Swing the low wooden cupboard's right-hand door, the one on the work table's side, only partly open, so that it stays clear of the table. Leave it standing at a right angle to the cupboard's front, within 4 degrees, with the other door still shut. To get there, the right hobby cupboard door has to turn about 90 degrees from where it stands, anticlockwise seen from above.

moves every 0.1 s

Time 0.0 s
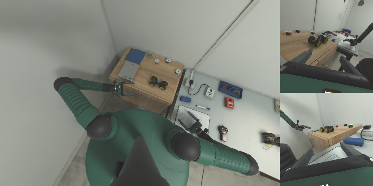C569 R598719279443514581581497558110e621633211 L486703338596527505506498400110e395616306

R499499499 L499499499
B497502498
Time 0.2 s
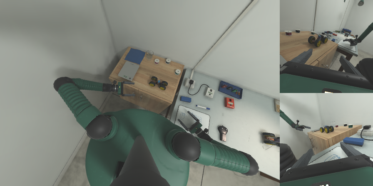C569 R597719279443514581581497558110e621633211 L486703338596527505506498400110e394616306

B491506494
B482513489
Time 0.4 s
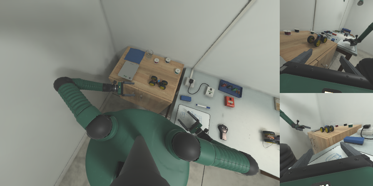C569 R596719278443514581581498558110e620633211 L485703337596527505506498400110e393616305

B473519483
B465525477
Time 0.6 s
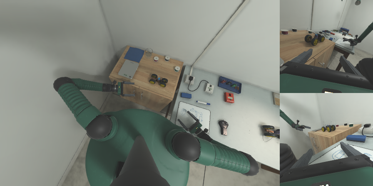C569 R596719279443514581581498558110e621633213 L485703337596527505506498400110e393616306

L496498498 B459530473
R498497499 B453534470
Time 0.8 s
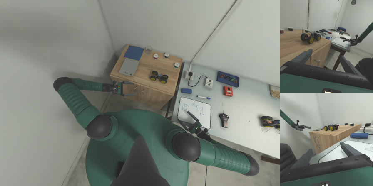C569 R596719279443514581581497558110e622633215 L485703338596527505506498400110e394616307

B450537468
B448538466
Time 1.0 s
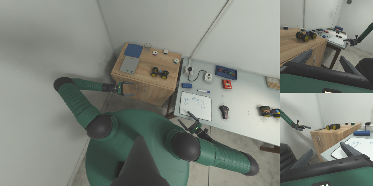C569 R596719279443514581581497558110e620633211 L485703338596527505506498400110e393616306

B447539465
B448538466
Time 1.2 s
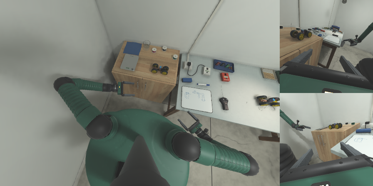C569 R597719279443514581581497558110e623633216 L486703338596527505506498400110e396616307

B451536468
B455532470
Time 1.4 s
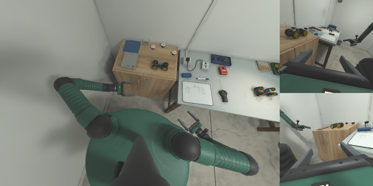C569 R598718279443514581581497558110e624633216 L486703338596527505506498400110e396616308

B460528474
B467523479
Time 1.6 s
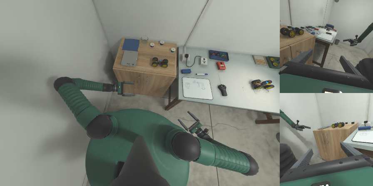C569 R598718279443514581581497558110e624633215 L487703338596527505506498400110e397616307

B475518484
B484512490
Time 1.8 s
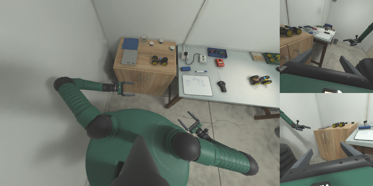C569 R598718280443514581581497558110e623633213 L487703338596527505506498400110e397616307

B493505496
hold
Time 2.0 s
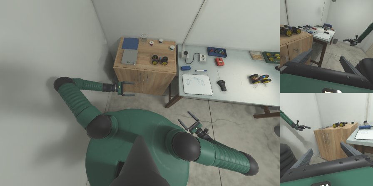C569 R599718279443514581581497558110e623633212 L487703338596527505506498400110e397616307

hold
hold
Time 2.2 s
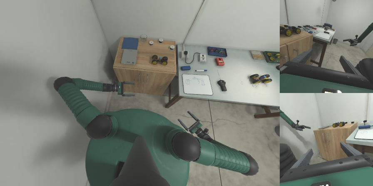C569 R598719279443514581581497558110e621633211 L486703337596527505506498400110e395616305

hold
hold
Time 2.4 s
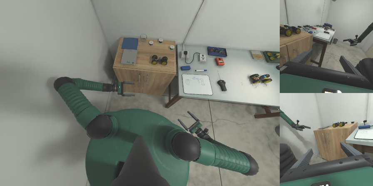C569 R597719279443514581581497558110e621633211 L486703338596527505506498400110e394616306

hold
hold
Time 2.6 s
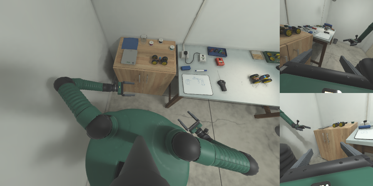C569 R598719279443514581581497558110e621633211 L486703338596527505506498400110e395616306

hold
hold
hold
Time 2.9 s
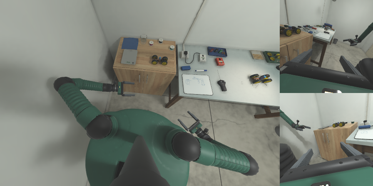C569 R598719279443514581581497558110e621633211 L486703338596527505506498400110e395616306

R499501499 L499501499
R499506499e500507500 L499506499e500507500
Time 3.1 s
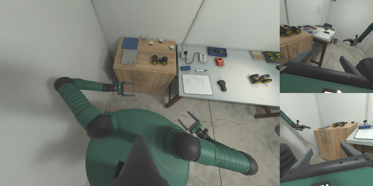C569 R597719279443514581581497558110e621633211 L486703338596527505506498400110e395616306

R499512499e500513500 L500512499e500513500
R500517500e500518500 L500517499e500518500
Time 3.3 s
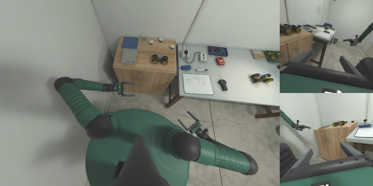C569 R597719279443514581581497558110e621633211 L486703338596527505506498400110e395616306

R500521500e500522500 L500521500e500522500
R500525499e499527501 L499526499e501527500
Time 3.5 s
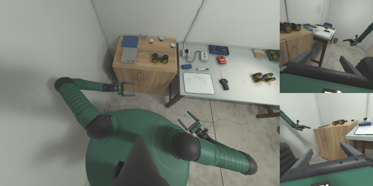C569 R598720279443514581581497558110e621633212 L486704338596527505506498400110e395616306

R499523499e499525501 L499523499e500524500
R499519499e500520500 L499518499e500519500
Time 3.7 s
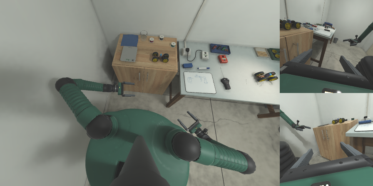C569 R597721279443514581581497558110e620635212 L486705338596527505506498400110e395618306

R500518499e501519499 L499517500e500518500
R500520499e500522500 L499521499e500522500
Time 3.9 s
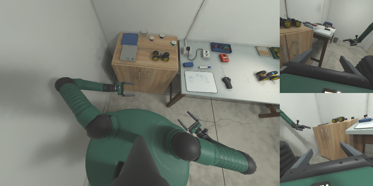C569 R598720279443514581581497558110e621634212 L486704338596527505506498400110e395617306

R499518499e500519500 L500519499e500520500
R499517500e500518500 L500517499e500518500
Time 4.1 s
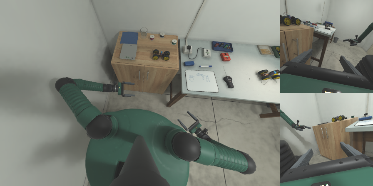C569 R597720279443514581581497558110e621634212 L486705338596527505506498400110e395617306

R500517499e500518500 L499516500e500518500
R500517499e500519500 L499517499e500518500
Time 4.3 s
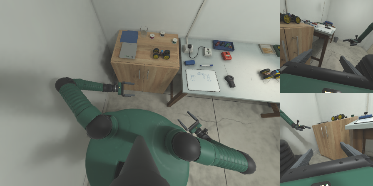C569 R598721279443514581581497558110e621634212 L486705338596527505506498400110e395617306

R499517499e500518500 L499517499e500518500
R499517500e500518500 L500517499e500518500
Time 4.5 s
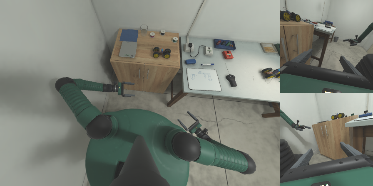C569 R597721279443514581581497558110e620634212 L486705338596527505506498400110e395617306

R500516500e500518500 L499516500e500518500
R500516499e500517500 L499516499e500518500
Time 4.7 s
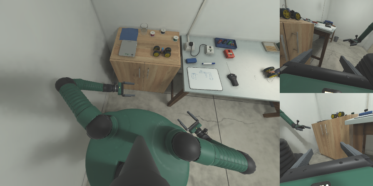C569 R598721279443514581581497558110e621635212 L486705338596527505506498400110e395617306

R499517499e500518500 L499517499e500518500
R499517499e500519500 L500518499e500519500
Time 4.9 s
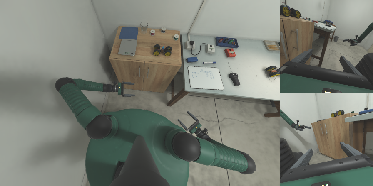C569 R597721279443514581581497558110e621634212 L486705338596527505506498400110e395617306

R500516499e500518500 L500517500e500518500
R500515499e500517500 L500515500e500517500
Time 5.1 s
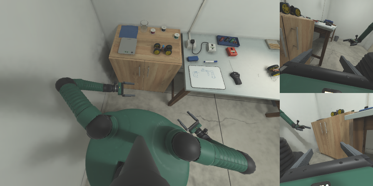C569 R598721279443514581581497558110e620635212 L486705338596527505506498400110e395618306

R499514500e501515500 L499514499e500515500
R499516500e501517499 L499516499e499517500
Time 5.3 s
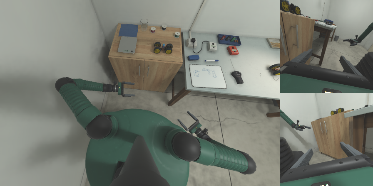C569 R597720279443514581581497558110e621634212 L486705338596527505506498400110e395617306

R500515499e501517499 L500515499e499517499
R500511499e501513499 L500511499e499513499
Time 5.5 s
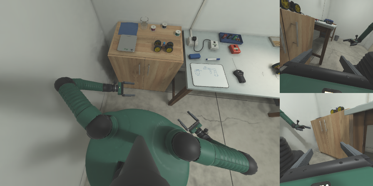C569 R598719279443514581581497558110e621633211 L486704338596527505506498400110e395616306

R500506499 L499505499e499507499
hold
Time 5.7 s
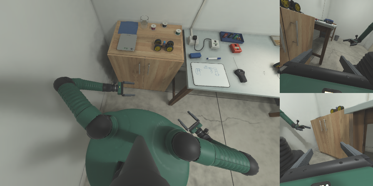C569 R598718279443514581581497558110e621633211 L486703338596527505506498400110e394616306

hold
R499499500
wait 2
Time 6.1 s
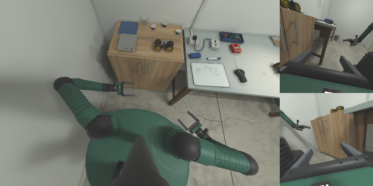C569 R598719279443514581581497558110e621633211 L486703338596527505506498400110e394616306

R495498506498500498497
R491498515494500496500
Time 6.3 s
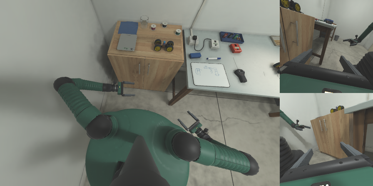C569 R597719280443515581581497558107e621632212 L486703338596527505506498400110e394616306

R486497525491501494493
R481496533488501493485
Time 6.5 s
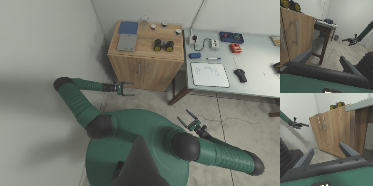C569 R594718285444523580582498558100e623627214 L486703338596527505506498400110e394616306

R476495539486501491500
R474494543485502490492
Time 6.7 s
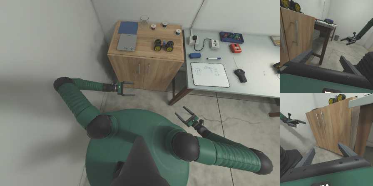C569 R589718294446534578582498557092e624620217 L486703338596527505506498400110e394616306

R472493544486502491500
R471492544486502492492
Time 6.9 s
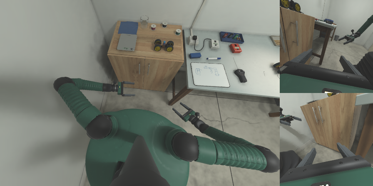C569 R584717303450545574583499556084e625615221 L486703338596527505506498400110e395616306

R471491543488503493500
R470490542490503494491 L500499500
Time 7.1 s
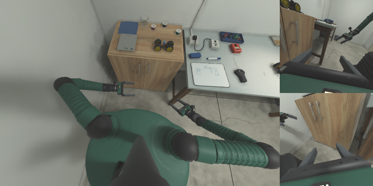C569 R578715312454554570584500555076e626614223 L486703337596527505506498400110e395616306

R469488542493503496500
R468486543497504498492e489567481
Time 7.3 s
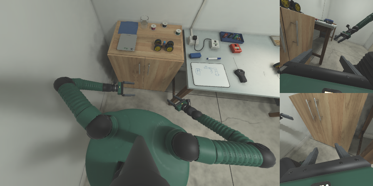C569 R573714319456558568584500554067e625621222 L486703338596527505506498400110e395616306

R470485544499504499500e482576490
R471484545500505499492e479570507
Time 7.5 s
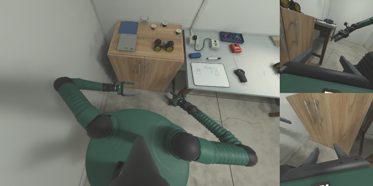C569 R566711328458560568585500552059e622637220 L486703338596527505506498400110e395616306

R470485544501506500500
R469486544501506500491
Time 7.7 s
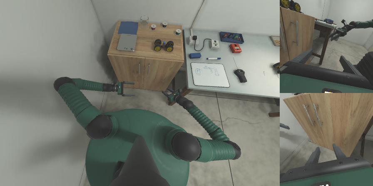C569 R559709338460561569587500550051e618649224 L486703338596527505506498400110e395617306

R468486543501506500500
R469487539500506500500
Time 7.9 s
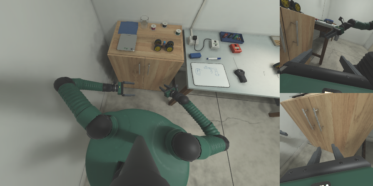C569 R553706347463560570588500547042e614657232 L486703338596527505506498400110e395616306

R481491525e489513531
R493495510e505491519
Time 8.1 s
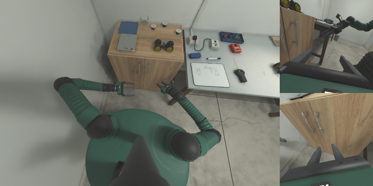C569 R546703355465561571590501543042e611661239 L487703337596527505506498400110e395616305

Re513479512
R500498500501501500496e513476512
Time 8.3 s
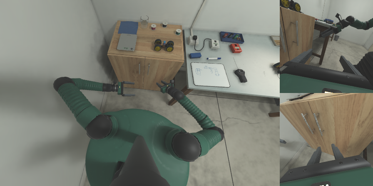C569 R546703355466561572590500543042e614656242 L486703337596527505506498400110e395616306

R491496512501502500500e503485525
R476492528501504500500e488502540 L500499499
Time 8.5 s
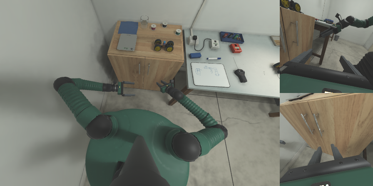C569 R544702357467560572591500542038e615652247 L486703338596527505506498400110e395616306

R467491539500505500500e475514548
R465492542500506500500
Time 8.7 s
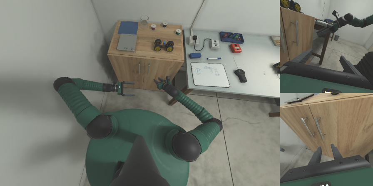C569 R538701365469560573592500539038e610655257 L486703337596527505506498400110e395616305

R466496543500506500500
R468500544501506500500
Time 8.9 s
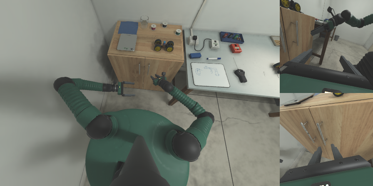C569 R531700375472561574594501535038e603657267 L486703337596527505506498400110e395616305

R473506540501505500500e466502541
R479510534501504500500e474491537
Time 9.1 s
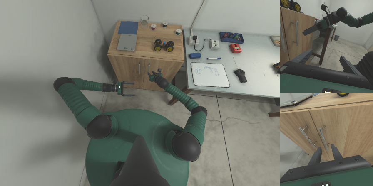C569 R524702383475561575595501532038e596657276 L487703337596527505506498400110e395616305

R486510528e481485530
R491510521e485486523
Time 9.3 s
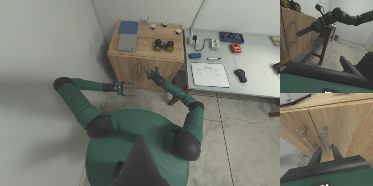C569 R521704390476561576595500530038e592654283 L487703337596527505506498400110e395616305

R495508514e490489516
R498505509e493492511
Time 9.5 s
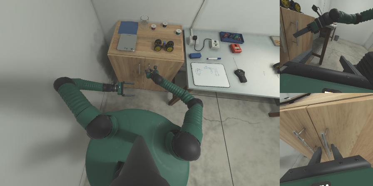C569 R520706393476560576595500530038e590652286 L487703337596527505506498400110e395616305

R500502504e496495506
R501500501
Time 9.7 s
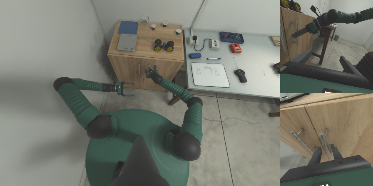C569 R519707394476560576595500530038e589650288 L487703337596527505506498400110e395616305

hold
hold
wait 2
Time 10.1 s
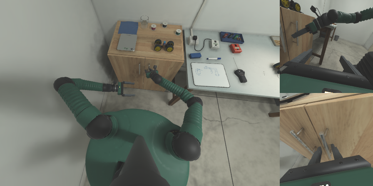C569 R519707395476560576595500530038e589650288 L487703337596527505506498400110e395616305

R501498499
R501497498
hold
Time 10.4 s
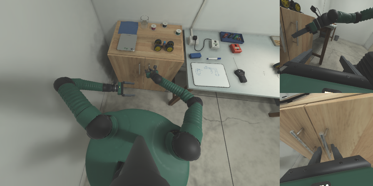C569 R519707395476560576595500530038e590650288 L487703337596527505506498400110e395616305

hold
R501498500500500500482
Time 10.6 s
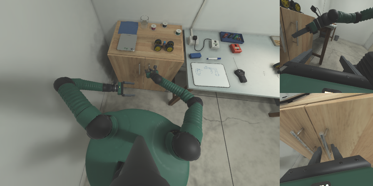C569 R520707394476560576595500530038e590650288 L487703337596527505506498400110e395616305

R502498500500501500462
hold
